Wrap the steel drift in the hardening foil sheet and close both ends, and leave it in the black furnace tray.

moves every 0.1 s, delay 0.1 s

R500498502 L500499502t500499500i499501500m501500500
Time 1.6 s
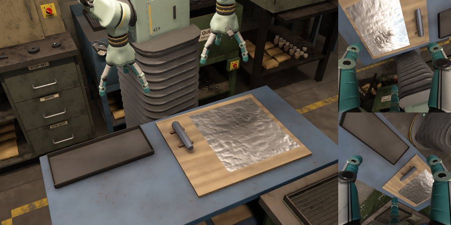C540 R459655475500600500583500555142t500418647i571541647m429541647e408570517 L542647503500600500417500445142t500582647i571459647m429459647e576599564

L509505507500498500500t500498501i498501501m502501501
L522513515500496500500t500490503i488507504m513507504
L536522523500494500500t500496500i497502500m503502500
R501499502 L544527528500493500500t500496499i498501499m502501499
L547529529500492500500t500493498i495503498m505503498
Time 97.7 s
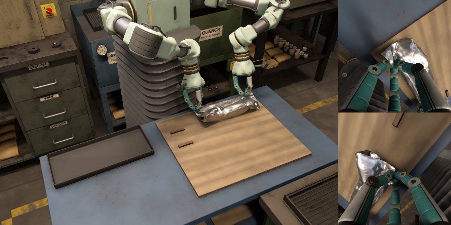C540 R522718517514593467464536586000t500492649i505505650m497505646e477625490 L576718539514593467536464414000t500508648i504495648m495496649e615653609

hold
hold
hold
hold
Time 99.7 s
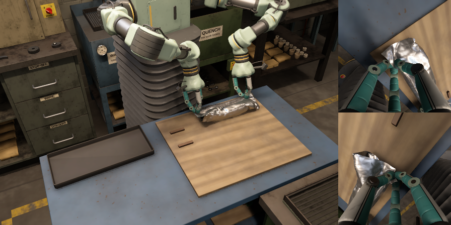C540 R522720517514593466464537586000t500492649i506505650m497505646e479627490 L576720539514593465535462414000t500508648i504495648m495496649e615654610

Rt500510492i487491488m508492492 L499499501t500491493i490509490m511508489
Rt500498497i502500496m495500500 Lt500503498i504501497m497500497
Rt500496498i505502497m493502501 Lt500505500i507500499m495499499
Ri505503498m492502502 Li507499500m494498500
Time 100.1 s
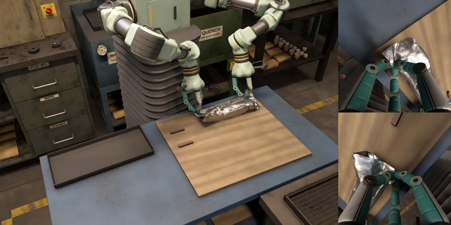C540 R522720517514593465464537586001t500490647i507504647m495504645e479627490 L576720539514593465535462414001t500510646i506495646m493496646e615654610

R499499501500500499500i503502500
Rm498501501 Li501499500m499499500
Rt500496500i503502500m497502500 Lt500503500i502498500m497498500
Ri503502500 Lt500504500i503498500
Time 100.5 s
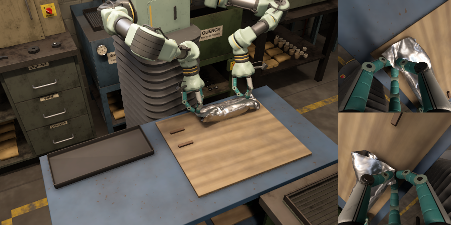C540 R522720518515593466464537586009t500488646i511506646m489506647e479627490 L577720539514593465535462414009t500513647i511494646m489494647e615654610

R498499502i503502500m497502500 L498498501
R498498502t500493500i506504500m494504500 L497497502t500507499i507496500m494496500
R498497503t500496500i504502500m497502500 L497496503t500503500i503498500m497498500
R498495504t500490500i510505500m491505500 L497494504t500510500i509495500m491495500
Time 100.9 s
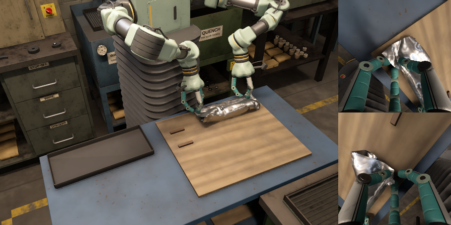C540 R522720518515593466464537586021t500481646i516509646m484509646e479628490 L576720539514593465535462414021t500519646i516491646m484491646e615654610

R497493504t500497500i504502500m496502500 L497493505t500503500i503498500m496498500
R497490505501500501500t500491500i508505500m491505500e499491500 L497490506502500500500t500509500i508495500m491495500
R496486505503500501500t500496500i503502500m496502500 L497487507504500501500t500503500i503498500m497498500
R496482506505500502500t500492500i507504500m493504500 L498483507505500502500t500508500i507496500m493496500
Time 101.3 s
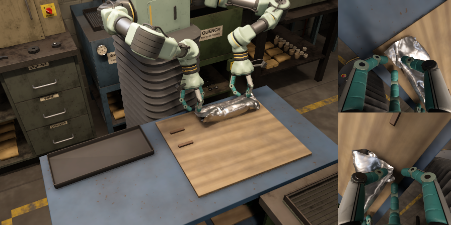C540 R521718519514593466464537586038t500473646i523513646m477513646e479626490 L576718541514593466535463414037t500527647i523487646m477487646e616653610

R494479506506500502500t500497500i503502500m497502500 L498479506506500502500t500503500i503499500m497499500
R493475506506500503500t500494500i506504500m494504500 L498475507506500502500t500507500i507496500m494496500
R493473505506500503500 L498472507506500502500
R495478504505500502500m497502500 L498477506
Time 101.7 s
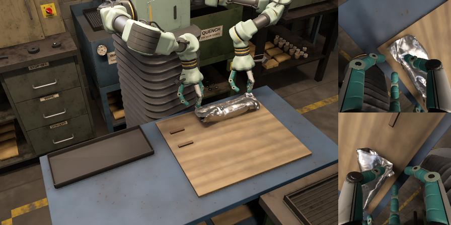C540 R520712521512595471463531588051t500466646i529517646m471517647e476622490 L575712543512595471536469412050t500534647i529483646m472483647e616649610

Lm498499500
hold
hold
hold
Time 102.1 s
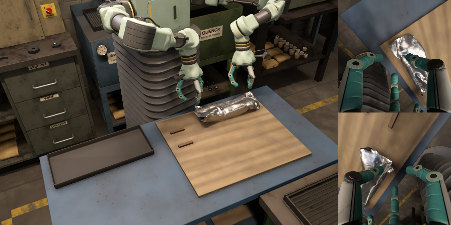C540 R519708522511596475463528589056t500464646i531518646m469518647e473619489 L575708544511596474537472411056t500536647i531482646m469482647e616645610

hold
L499498501
hold
L499498500
hold
hold
L499499500
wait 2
R497496497501494499500t500498500i502501500m498501500 L502496500500506502500t500502500i501499500m498499500
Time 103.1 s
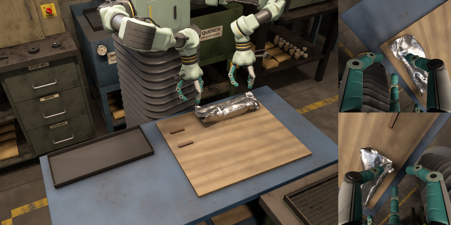C540 R519708522511596475463528589056t500464646i531518646m469518647e473619489 L575708544511596474537472411056t500536647i532482646m469482647e616645610

R496493494501488497500t500496500i503502500m496502500 L505493498500512503500t500504500i503498500m496498500
R495490491502482496500e471491491 L507490497499518504500
R495489490502479496500t500496500i504502500m496502500 L507489496499520504500t500504500i503498500
R496490490502479496500 L507489495499521505500i503499500m498499500
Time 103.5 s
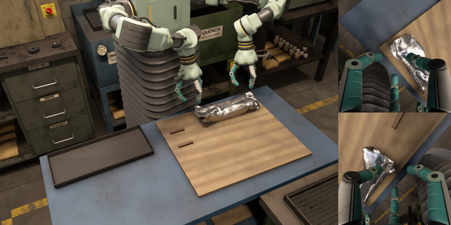C540 R519707520515596477456527585062t500461646i533520646m466520647e469618488 L577707543506596473529473408062t500539647i534480646m466480647e617645613

R496491490503479496500t500496500i504502500m497502500 L508490495499521505500t500504500i504498500m497498500
R496492490503479495500 L508491495499522505500m497498500
R496492490503479495500t500496500i504502500m496502500 L508492495498522505500t500503500i503498500m496498500
R497492490502478495500 L507493495498522505500t500503500i503498500
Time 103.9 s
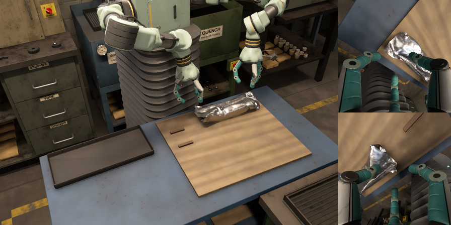C540 R518704517523596484439527574070t500457646i537522646m463521647e459615485 L579704542496596472510473404070t500543647i537479646m463479647e618643618

R497493490502478495500t500496500i503502500m496502500 L507494494498521505500t500504500i503498500m496498500
R498494490502478496500 L506495494499521505500i503498500
R498496490503479496500t500496500i503502500m497502500e471500497 L506495494499521505500t500504500i503498500m497498500
R499497490503479496500 L505496494499521505500i503498500m497498500
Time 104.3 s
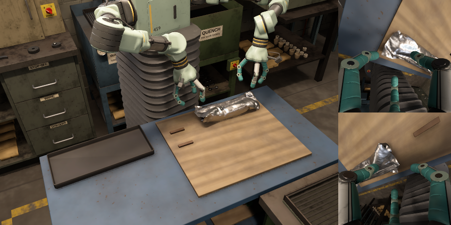C540 R518702514530595492425529559078t500453646i540523646m459523647e448615483 L581702540484595473489471405078t500547647i540477646m459477647e618643620

R499497490503479495500t500496500i504502500m497502500 L505497493498522505500t500504500i503498500m497498500
R498498490500479493500 L505498493495521504500i503499500
R498498491498480490500t500497500i503502500m497502500 L505498493492521505500t500503500i503498500m497498500
R498500492496480488500 L504499494489520505500
